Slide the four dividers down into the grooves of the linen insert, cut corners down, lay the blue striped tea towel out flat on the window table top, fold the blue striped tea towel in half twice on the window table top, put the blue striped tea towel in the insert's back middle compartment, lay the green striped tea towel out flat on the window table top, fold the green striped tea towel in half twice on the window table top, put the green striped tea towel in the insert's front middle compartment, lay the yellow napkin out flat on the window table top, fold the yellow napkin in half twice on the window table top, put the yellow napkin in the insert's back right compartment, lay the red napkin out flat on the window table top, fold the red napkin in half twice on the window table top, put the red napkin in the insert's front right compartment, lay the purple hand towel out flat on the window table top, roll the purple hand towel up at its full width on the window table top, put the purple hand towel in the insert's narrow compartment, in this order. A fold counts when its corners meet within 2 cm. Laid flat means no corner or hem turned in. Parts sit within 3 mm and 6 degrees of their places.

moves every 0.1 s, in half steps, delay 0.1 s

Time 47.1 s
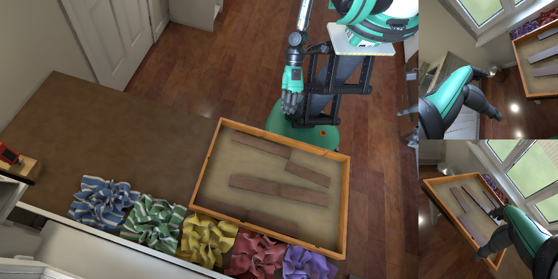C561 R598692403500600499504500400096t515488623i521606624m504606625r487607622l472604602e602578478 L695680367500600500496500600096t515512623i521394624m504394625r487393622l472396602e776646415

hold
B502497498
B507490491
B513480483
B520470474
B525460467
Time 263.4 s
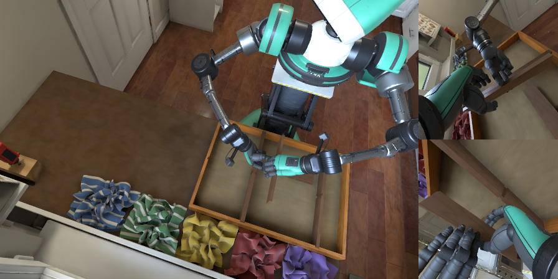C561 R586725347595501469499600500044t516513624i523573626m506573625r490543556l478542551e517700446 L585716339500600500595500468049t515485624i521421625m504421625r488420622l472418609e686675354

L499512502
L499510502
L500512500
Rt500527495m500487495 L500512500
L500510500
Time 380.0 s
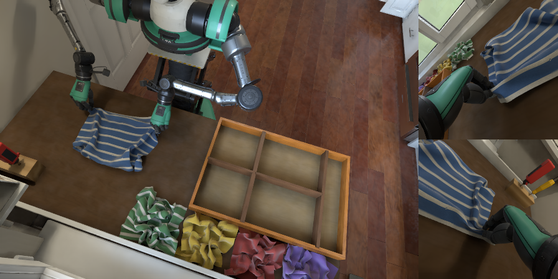C561 R390748426500600500469500405000t515540625i521554626m503552626r488547622l473549609e361663518 L469747400500600499532501595000t514455624i527448626m505455622r490457556l478458551e560693402

R515518544 L515518544e498510506
R509510534 L509512534
R508508523 L506510523
R505504512 L501504511
hold
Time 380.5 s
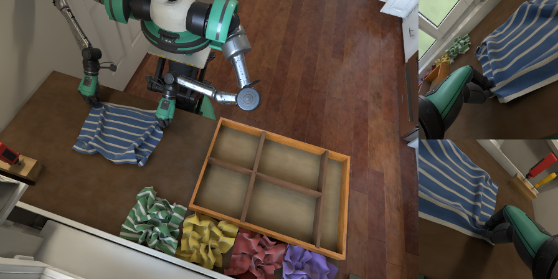C561 R393753437500600499469499405000t515540625i521554626m503552626r488547622l473549609e362658522 L472752410500600499532501595000t514455624i527448626m505455622r490457556l478458551e560696403

hold
hold
hold
hold
R498500499
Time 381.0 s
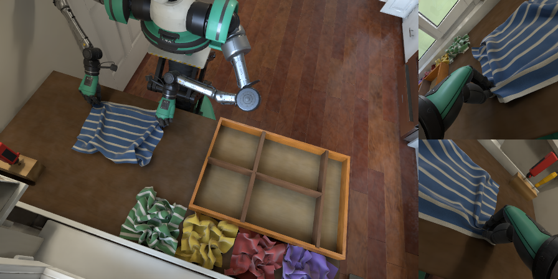C561 R394753437500600500469500405000t515540625i521554626m503552626r488547622l473549609e362658522 L472752411500600499532501595000t514455624i527448626m505455622r490457556l478458551e560696404

hold
hold
hold
hold
hold
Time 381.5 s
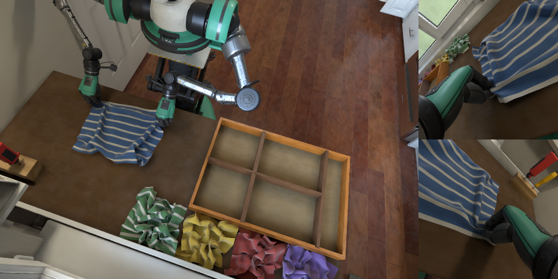C561 R394753437500600500469500405000t515540625i521554626m503552626r488547622l473549609e362658522 L472752411500600499532501595000t514455624i527448626m505455622r490457556l478458551e560696404

hold
Rt504531485i498483492m502492495r499503500l499503501 Lt504475487i493516493m500506496r500500501
Rt501509495i500501499m501506499r499514502l497514502 Lt502496497i497500499m501491501r500500503l501501503
Rt501484500i502517500m501520501r499523501l498527501 Lt501519501i497480500m501475504r500502508l501502507
Rt501473500i503520500m500523500r499531501l501527499 Lt501528502i497475500m501473503r500501506l500502505
Rt500472501i502516499m500518499r501519499 Lt500532501i498480499
Rt500486500i501511499m500510499r501508498l502508499 Lt500517500i498488499m500488500r500500502l500500502
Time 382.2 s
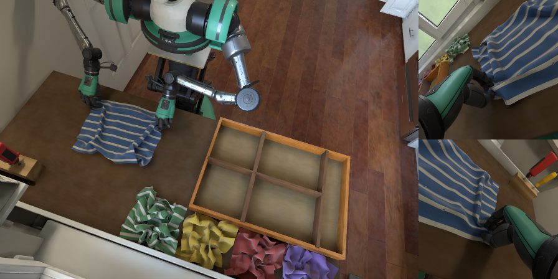C561 R393753437500600500469500405027t515527625i520568626m504570626r486571624l471574611e362658522 L472752411500600499532501595022t515470624i525432626m506433625r490459563l479460557e560696404

Rt500496500m500504500r501501498 Lt500506499m500493500r500500502
Rl500501500
Rt500501500 Lt500499500r500501501l500500501
Lr500501501
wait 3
R501492498 L500494500e507512512
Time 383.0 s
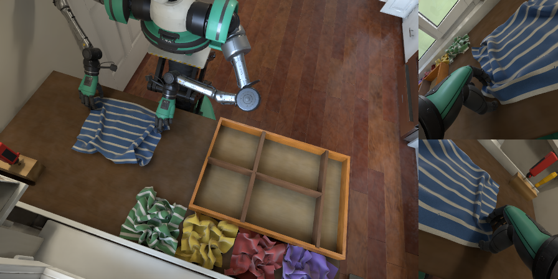C561 R393753437500600500469500405050t515514625i521579625m504579625r487580621l473582609e362658522 L472752411500600499532501595050t515486624i523420625m506421625r490460566l478461559e560696404

R501476498e501486502 L500478500e520528541
R501458498e501468504 L500460500e525530565
R502448501e502456507 L502448501498500501500e522520575
R501448502e502456507 L501448502e515512573
R499454502e503460505 L502454501e508506567
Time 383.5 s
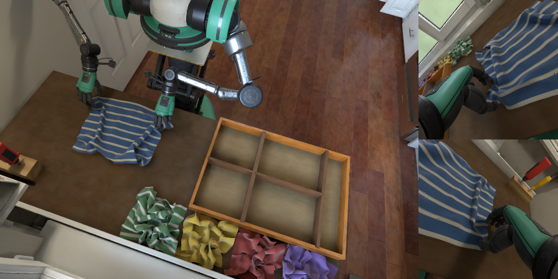C561 R394744437500600499469499405050t515514625i521579625m504580625r487580621l473582609e362650523 L472743411500600499532501595050t515486624i523420625m506421625r490460566l478461559e564702418

R500460500e501466504 L500462500500500500500e504502566
R500470500e499474502 L500472500e503502569
Re500486500 L499484502500500500500e498510572
L502498501e498516551
hold
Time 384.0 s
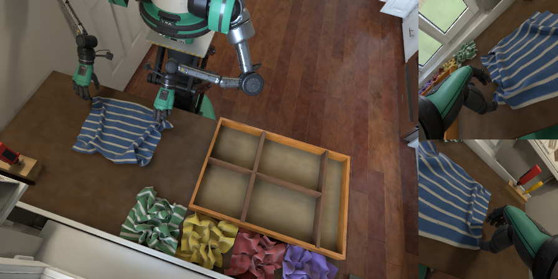C561 R393736437500600500469500405050t515514625i521579625m504580625r487580621l473582609e363644524 L472735411500600499532501595050t515486624i523420625m506421625r490460566l478461559e565702432

L501500498500500500500
hold
hold
R498494493 L504494493
R493488481 L514490481
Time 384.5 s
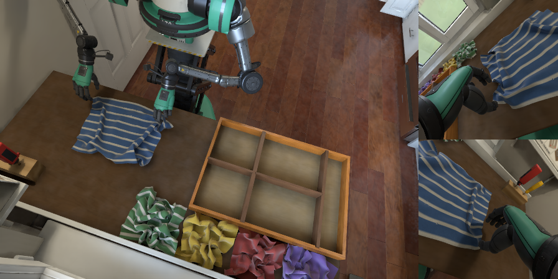C561 R394737437500600500469500405050t515514625i521579625m504579625r487580621l473582609e362645524 L472736411500600500532500595050t515486624i523420625m506421625r490460566l478461559e565704435

R486484467 L522486465
R482482455 L528484452
R481480451 L530480444
R477476448 L532478445
R479476450 L534478445
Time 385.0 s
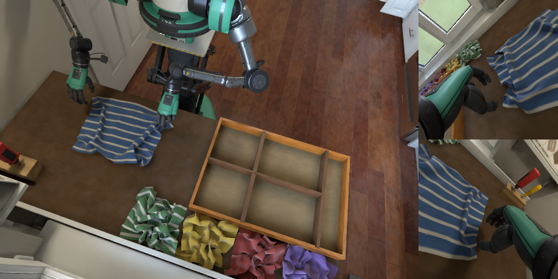C561 R390733428500600500469500405050t515514625i521579625m504580625r487580621l473582609e362649521 L478733401500600500532500595050t515486624i523420625m506421625r490460566l478461559e570700432

R481478451 L535480443
R485482458 L528484452
R488486468 L521488464
R492492483 L512492480
hold
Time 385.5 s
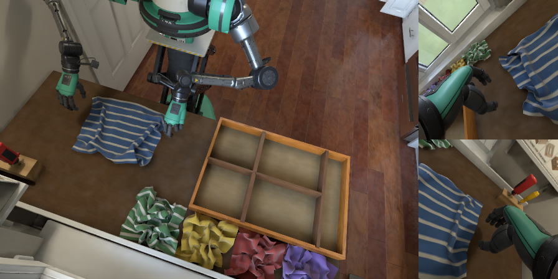C561 R386728417500600500469500405050t515514625i521579625m504580625r487580621l473582609e362656517 L485728389500600500532500595050t515486624i523420625m506421625r490460566l478461559e576694430

R500500500
hold
Rt500499500i500501500m500501500r500501500l500501500 Lt500501500i500499500m500499500
R501504496t500493500i500507500m500506500r500507500l500507500 L492504498t500507500i500494500m500493500
R501510490t500488500i500512500m500512500r500512500l500511499 L483508495t500512500i500488500m500488500
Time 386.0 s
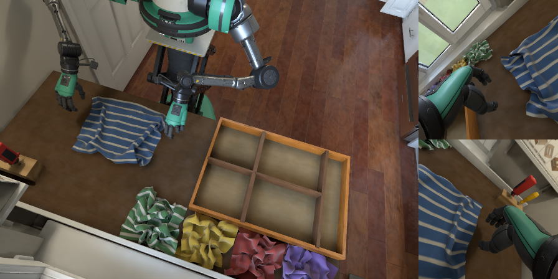C561 R385728416500600500469500405051t515514625i521580625m504580625r487580621l473583610e362656516 L486728388500600500532500595051t515486624i523420625m506420625r490460566l478461559e577693430

R502516480t500484500i500515500m500516500r500515500l500512496 L474514490t500516500i500485500m500484500
R501522473t500484500i500516500m500517500r500516500l500509496 L465518484t500515500i500487500m500483500
R505526468t500485498i500512499m500515499r500515500l499512494 L456522479t500515499i500488500m500485500
R506530464i500507499 L450526479
R507532462i500503499m500504500l499508496 L447530481i500495499e448514485
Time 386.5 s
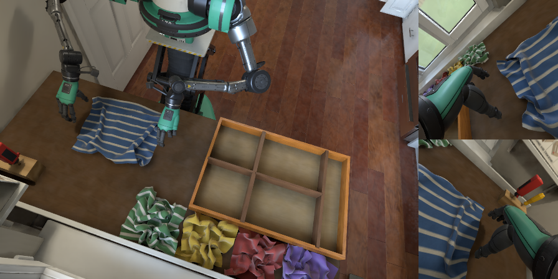C561 R386734410500600500469500405096t515490624i521602625m504604625r487605622l473598606e363664512 L477733384500600500532500595096t515510624i523398625m506395626r490460566l478461559e569697428

R507534462 L446530478
R507534462l499504498 L446530478
R507534462 L446534478i500499500
R505538466499502502500 L452538480
R504544472 L459542482
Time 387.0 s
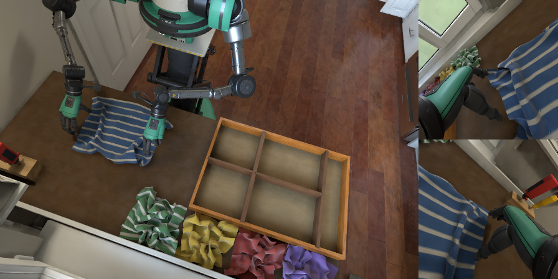C561 R387743400500600500469500405096t515488623i521606624m504606625r487607622l472604602e366675503 L463741379500600500532500595096t515512623i524394624m506393626r490460566l478461559e555701425

R501546482 L474546489
R500542494 L487544494
R500534500 L498536499
R501526502 L501524502
R501514502 L502514501
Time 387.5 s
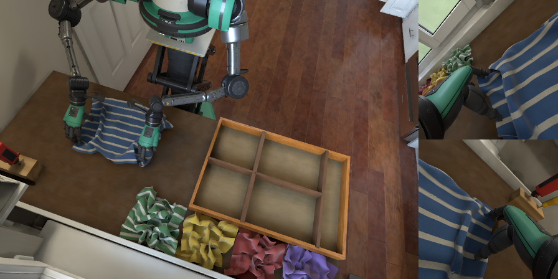C561 R387753397499600500468500405096t515488623i521606624m504606625r487607622l472605602e370682499 L458752376500600500532500595096t515512623i523395625m506393626r490460566l478461559e548703426

hold
R498500499 L500500500
hold
hold
hold
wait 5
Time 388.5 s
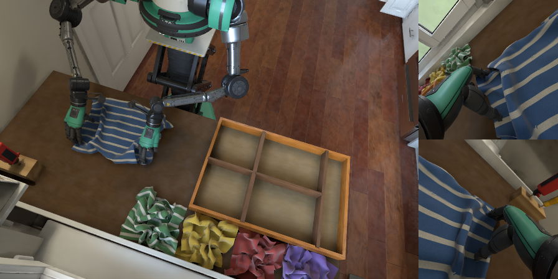C561 R387755397499600500468500405096t515488623i521606624m504606625r487607622l472605602e371683499 L458753376500600500532500595096t515512623i523395625m506393626r490460566l478461559e548704427

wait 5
R502502501 L500502500
R502504501 L500504500
R500504500 L499504502
R498502499 L504504499
R496502501 L507504498
R493504502 L512504493
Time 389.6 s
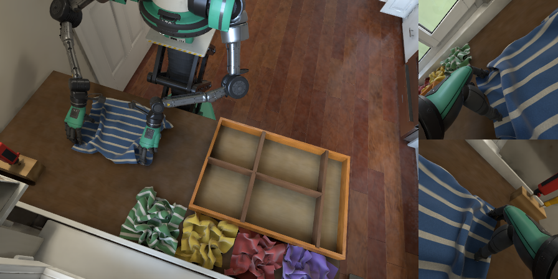C561 R387755397499600500468499405096t515488623i521606624m504606625r487607622l472605602e371683499 L459754376500600500532500595096t515512623i523395625m506393626r490460566l478461559e548704427

R491504504 L517504492
R491504504 L522504490
R488504505 L525504486
R486504504 L527502487
R486504504 L527504487
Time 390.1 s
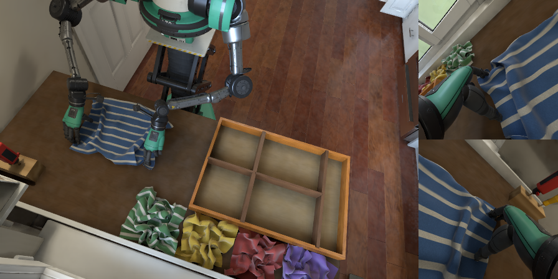C561 R385756397499600499469499405096t515488623i521606624m504607625r487607622l472605602e370682500 L464755374500600499532501595096t515512623i523395625m506393625r490460566l478461559e552703427

R486504504m500498500 L527504487m500501500
R486504504 L529504485500498500500
R484504504m499498500 L529504485
R484504504 L527502487m499501500
R486504504 L524504488
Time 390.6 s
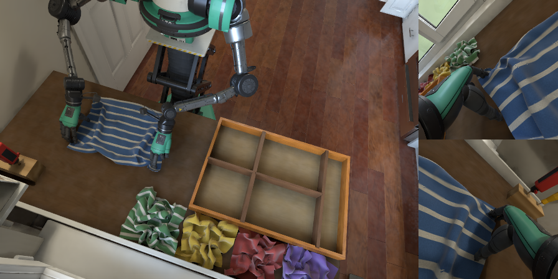C561 R381756398499600499469499405096t515488623i521606624m504606625r487607622l472605602e370681501 L471755370499600499532502595096t515512623i523395625m507393625r490460566l478461559e558702427

R490504506m499499501 L522504490
R493504504 L517504490
R493504502 L512502493
L507504496m499501501
hold
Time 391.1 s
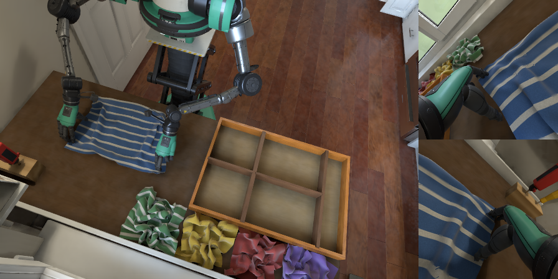C561 R379756399499600499469499405096t515488623i521606624m504606625r487607622l472605602e369680501 L475755368499600499532502595096t515512623i523395625m507393625r490460566l478461559e561701428

hold
L502504501
R499504502502500499500
Rm499499501 Lm498501501
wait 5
Lm500502500
Rm499498500
hold
hold
hold
Rm500498501
hold
hold
hold
Lm499502501
hold
hold
Lm500503501
hold
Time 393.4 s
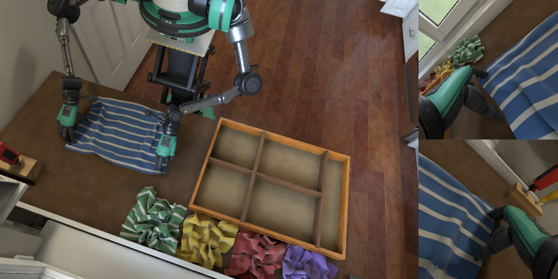C561 R379756399499600499469499405096t515488623i521606624m504606625r487607622l472605602e369680502 L475755368499600498531502595096t515512623i523395625m506394625r490460566l478461559e561701428

hold
L500504500
hold
hold
Lm499502500
hold
hold
hold
hold
Rm500498500
hold
hold
hold
Lm500502501
hold
hold
hold
hold
Rm499498501
hold
hold
hold
hold
hold
hold
hold
Rm500498501 Lm499502501
hold
hold
hold
hold
hold
hold
Lm500502500
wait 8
Rm500499500
hold
hold
hold
hold
Rm499498500
hold
hold
Lm499501501
Rm500498501
hold
hold
hold
hold
hold
Rm500498501
hold
hold
hold
Lm500502500
Rm499498501
Rt500503501i500499500 Lt500498501i500501500
R499492502t500511501i500494501m500493500r500494500l500496502 L499490502t500489501i500507501m500507500
R499472502t500516501i500489501m500488500r500488500l500491505 L499470502t500483501i500511500m500512500
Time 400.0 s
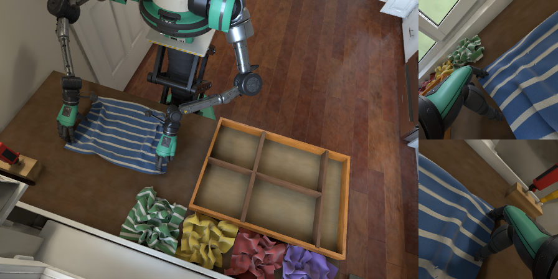C561 R379756399499600499469499405096t515488623i521605624m504606626r487607622l472605602e369680502 L475755368499600498531502595096t515512623i523396625m506394625r490460566l478461559e561701428

R506456514t500513500i500486500m500489499r500488500 L497456518i501508499m500512500
R516454538t500511500i500488500m500489500r500488500l500494503 L493454546t500489500i501505498m500512500
R527466560t500506500i500488500m500488500r500488500l501492503 L491466570i500507499m500512500
R534480572498500499500t500507500i500494500m500488500r500489500l501489502 L489480584t500494500i500511500m500511500
R535490574t500505500i500495500m500495500r500495500l500490501 L488490588498502499500t500495500i500506500m500505500e507510521
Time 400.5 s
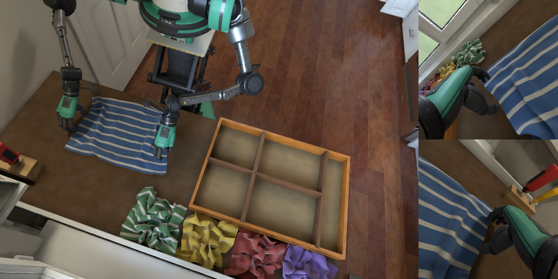C561 R382747406499600500468499405064t515508624i521586625m504588625r487588622l472593608e366673508 L474746376499600499531501595065t515492624i524411625m506413625r490460566l478461559e563700429

R533492576t500501500i500499500m500501500r500497500 L488490588i500505500m500503500e505512520
R531492575t501513499i500492500m500497500 L489490588t500493500i500503500m500503500l501500500e500514521
R530492577t500501500i500499500m500497500 L489490590t500499500i500502500m500502500e495518524
R527494566t500508500i500495500m500496500 L488492578t500494500i500503500m500503500e492516523
R524496548t499495500i500502500m500499500 L491494560t500502500i500500501m500499500e491512518
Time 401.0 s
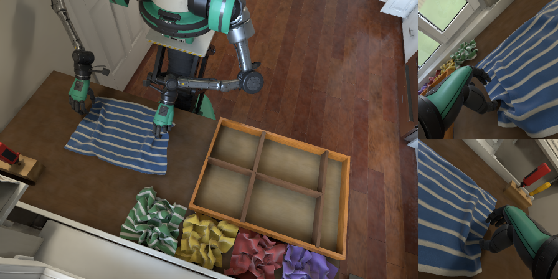C561 R390744425499600498468498405046t516518624i521578625m504581625r487581622l472583609e363660519 L471743399499600498532502595049t515484624i524420625m506420625r490460566l479461559e565704435

R515498527500500500500i500502500 L494496536i500499500m500499500e493508510
Rm500501500 L498500516i500499500e497504503
hold
R500500500
hold
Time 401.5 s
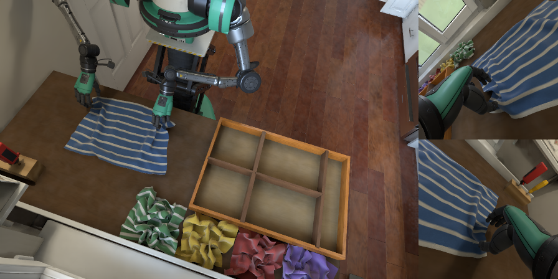C561 R394744432499600498468498405052t515513624i521580625m504580625r487581622l472583609e362655521 L470743408500600498532502595051t515486624i524420626m506420625r490460566l479461559e564706437

R494502500498500499500t500494500i500506500m500506500r500505500l500505500 L504502495496500501500t500506500i500494500m500494500
R482506497494500500500t500489500i500512500m500511500r500511500l501507500 L511506484493500502500t500512500i500489500m500489500
R469510493489500503500t500484500i500515500m500516500r500515500l500513497 L520510474489500503500t500516500i500485500m500485500
R459510492484500506500t501484500i500513500m500517500r500517500l500514495 L526512466484500504500t500515500i500487500m500483500
R457516492482500505500t501485499i500514499m500515500r500515500l499512494 L527520464484500506500t500515498i500488499m500485500
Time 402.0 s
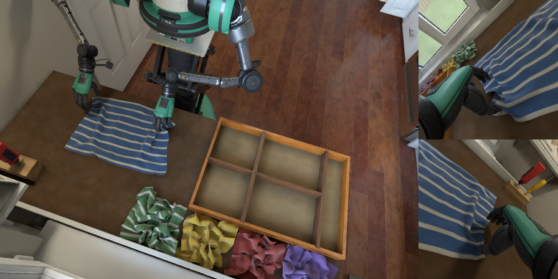C561 R390745431498600494468494405074t515502624i521592626m504592626r487592622l473592608e362654521 L472744405498600493532507594074t515498625i524408626m506409625r490460566l479461559e566705437

R460526493484500504500 L524528465486500506500
R474530495489500503500 L517532476489500503500t500505499i500494499
R488528497 L507528490
R498520499 L501520498
L499508502
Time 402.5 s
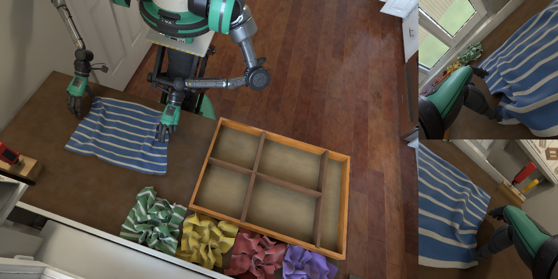C561 R382751429495598483469482407096t515488623i521606624m504606626r487607622l472602604e363655522 L477750397495598483532518593096t515513623i524394624m506394625r490460566l479461559e572702439

hold
L500498500499500502500
L500500500
hold
hold
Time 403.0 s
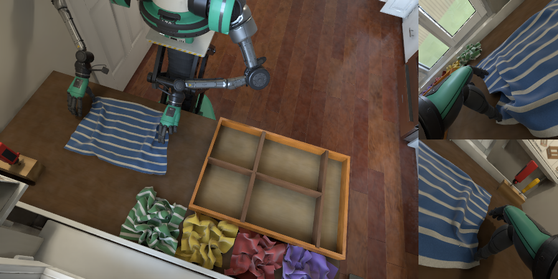C561 R382752429495598483469482407096t515488623i521606624m504606626r487607622l472602604e363657522 L477751397495598482532518593096t515512623i524394624m506394625r490460566l479461559e573703440

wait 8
R500500500
R500502500 L500502500
hold
R500504500 L500504500
L504504501
R501504502 L505504504
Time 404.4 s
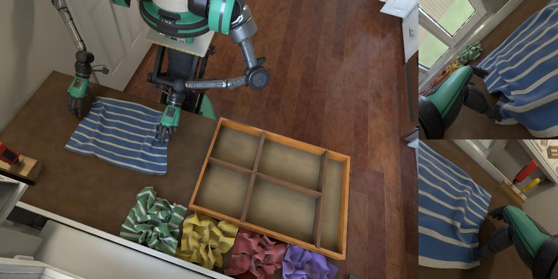C561 R382753429495598483469482407096t515488623i521606624m504606626r487607622l472602604e363657522 L477752397495598482532518593096t515512623i524394624m506394625r490460566l479461559e572703440

R500502506 L510502507
R502502509 L514502510
R502502509 L518504511
R503504511 L519504514
R502504513 L520504516
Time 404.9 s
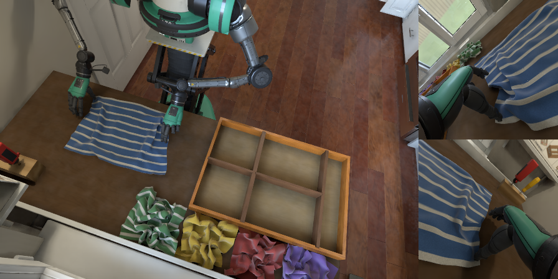C561 R382753430495598483469482407096t515488623i521606624m504606626r487607622l472602604e363657522 L480753399495598482532518593096t515512623i524394624m506394625r490460566l479461559e575702441

R502504513 L520506516
R502504513 L520506516
R502504513t499499500 L520506516
R502504513 L522506517
R502506513 L522506517
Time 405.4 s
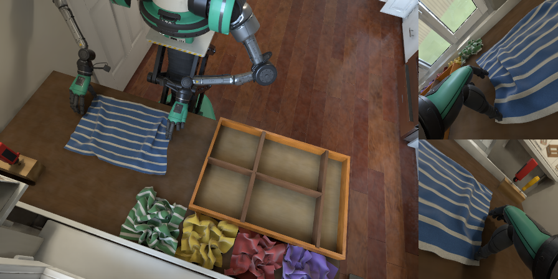C561 R383754434495598483469482407096t515488623i521606624m504606626r487607622l472602604e363655523 L485753403494598483531518593096t516512623i524394624m506394625r490460566l479461559e580699443

R502506513 L521506514
R501504511 L517506513t499502499
R502504509 L512506510
R500504506 L509506507t498502499
L507506504
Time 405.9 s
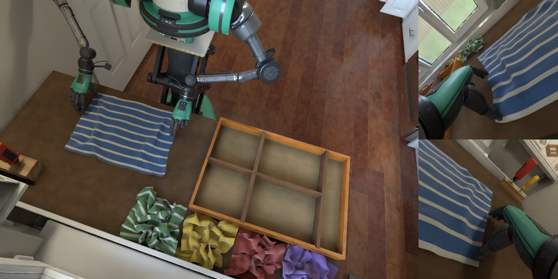C561 R383754436495598483469483407096t514488623i521606624m504606626r487607622l472602604e363653523 L489753406494598483532518593096t516512623i524394624m506394625r490460566l479461559e584697445

Rt501498499
hold
hold
Rt501499500 Lt498501499
hold
hold
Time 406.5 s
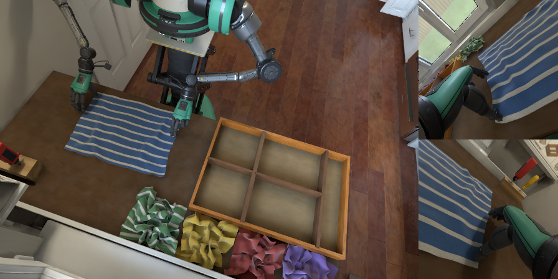C561 R383754436495598483469483407096t515487623i521606624m504606626r487607622l472602604e363653523 L489753407495598483532518593096t516512623i524394624m506394625r490460566l479461559e585696445

Rt501500500
Lt498500500
Rt501501500 Lt498498500
R500504500 Lt499497501
Lt499496501
R500504500t501502501 Lt499495501
